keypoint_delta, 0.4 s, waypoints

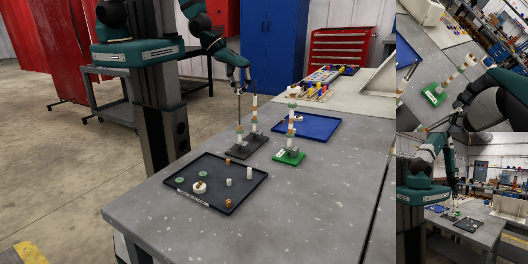R 120 231 827, 4 100 0, 86 -4 -50, 6, tips 16 36 125, 21 57 125, 4 57 125. Base. Camera 473, -3 42 91, 100 8 0

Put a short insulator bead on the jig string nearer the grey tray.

R500500500496500502505500497t500497500i500503500m500503500 B500500500
